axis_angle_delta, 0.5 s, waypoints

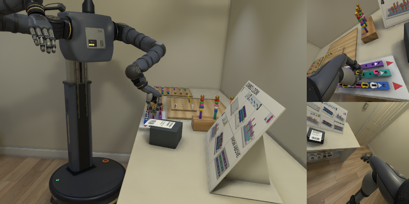R 415 -400 351, 0 0 -100, 98 -18 0, 96, tips 15 -30 113, 21 123 113, 4 124 114, -13 124 110, -29 118 91. L 548 55 66, 0 2 -100, -44 -90 -2, 2, tips 15 -39 124, 24 -53 125, 6 -57 125, -10 -43 56, -22 -42 51. Base. Camera 1311 -761 410, -66 70 -26, 72 69 4

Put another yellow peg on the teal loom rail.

right position: 0.0 0.0 0.0; thumb: 0.0 0.0 0.0; index: 0.0 0.0 0.0; middle: 0.0 -0.1 0.0; ring: 0.0 0.0 0.0; little: 0.0 0.1 -0.1
left position: 0.1 -0.1 -0.5; rotation: -0.11 -0.10 0.99 5.5; gripper: 0.0; thumb: 0.1 -0.8 -0.2; index: -0.1 0.3 -0.1; middle: 0.0 0.4 -0.2; ring: 0.0 0.0 0.0; little: 0.0 0.0 0.0
base: 0.0 0.0 0.0
